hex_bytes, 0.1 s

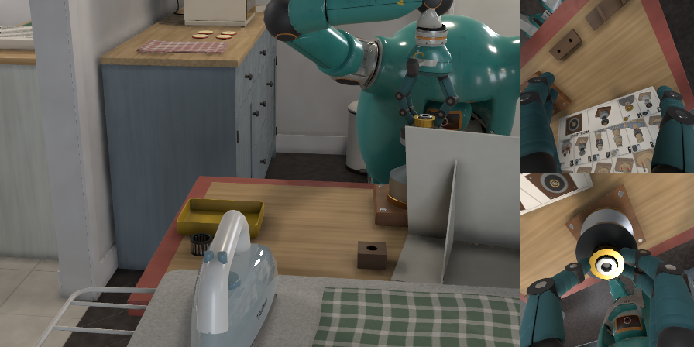R 327 403 1385, 0 100 0, -83 0 56, 34, tips 0 -28 145, 12 23 147, -12 23 146. L 630 387 1324, 0 100 0, 70 0 -72, 126, tips 0 75 145, 12 -74 147, -12 -74 147. Camera 610, 0 35 94, 100 0 0

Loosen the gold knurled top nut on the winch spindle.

800800800800800800AEF8007B280980084380A800842809801800800800800800000800800800800800800800800800
